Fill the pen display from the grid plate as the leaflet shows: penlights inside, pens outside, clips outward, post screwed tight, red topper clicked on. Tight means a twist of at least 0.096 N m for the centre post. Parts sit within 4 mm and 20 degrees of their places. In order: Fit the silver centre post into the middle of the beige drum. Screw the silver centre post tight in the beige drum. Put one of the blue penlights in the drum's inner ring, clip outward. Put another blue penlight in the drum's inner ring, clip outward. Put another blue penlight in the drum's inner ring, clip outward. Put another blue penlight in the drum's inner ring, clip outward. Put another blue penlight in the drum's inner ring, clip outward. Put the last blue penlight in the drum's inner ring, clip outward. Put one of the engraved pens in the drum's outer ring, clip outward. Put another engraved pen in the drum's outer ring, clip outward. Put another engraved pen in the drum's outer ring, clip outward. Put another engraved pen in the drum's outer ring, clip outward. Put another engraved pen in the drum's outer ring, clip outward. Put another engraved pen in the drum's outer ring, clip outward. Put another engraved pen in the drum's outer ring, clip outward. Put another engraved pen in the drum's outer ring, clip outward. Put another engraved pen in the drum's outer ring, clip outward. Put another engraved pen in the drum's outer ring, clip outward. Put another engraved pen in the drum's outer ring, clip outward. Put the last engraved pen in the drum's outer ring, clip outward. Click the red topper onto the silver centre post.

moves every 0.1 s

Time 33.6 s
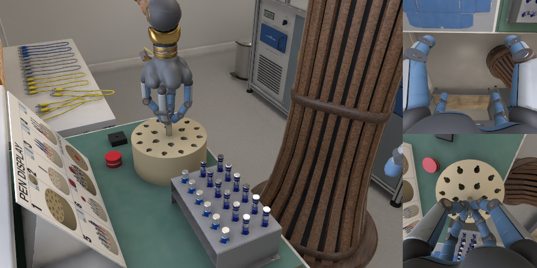C534 R479630463500600500598500479010t500485678i516501678m500515678r485500678e451551564 L599585345500600500405500532195t500610679i610500679m500390679r390500679e698517380

R502498501500546500500e501510497
R502498501500546500500
R502498501500546500500
R502498501500546500500e501511498
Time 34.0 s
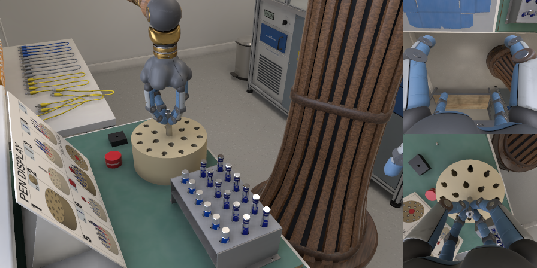C534 R479630463500600500560500420010t500485678i516501678m500515678r485500678e452556564 L599585345500600500405500532195t500610679i610500679m500390679r390500679e698517380

R502498501500546500500
R502498501500546500500
R502498501500547500500e502512497
R502498501500547500500
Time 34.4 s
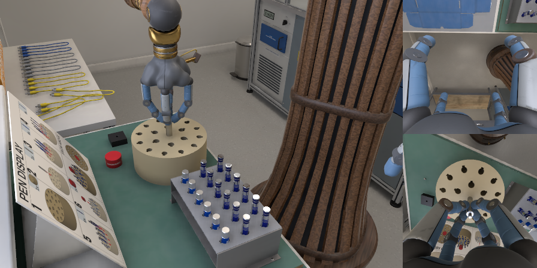C534 R479630463500600500491500400010t500485678i516501678m500515678r485501678e453561565 L599585345500600500405500532195t500610679i610500679m500390679r390500679e698517380

R502498501500546500500
R502498500500546500500e503515497
R501498500500546500500t500525483i466499475r534500475
R501498500499546500500e504515497
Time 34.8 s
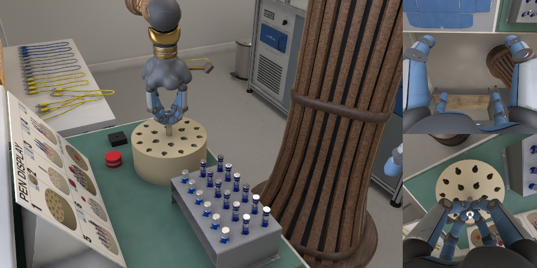C534 R479630463500600500428500431010t500485678i516501678m500515678r485500678e455568564 L599585345500600500405500532195t500610679i610500679m500390679r390500679e698517380

R501498501499547500500
R501498501500547500500
R501498500500548500500e504514495
R501498500500549501500
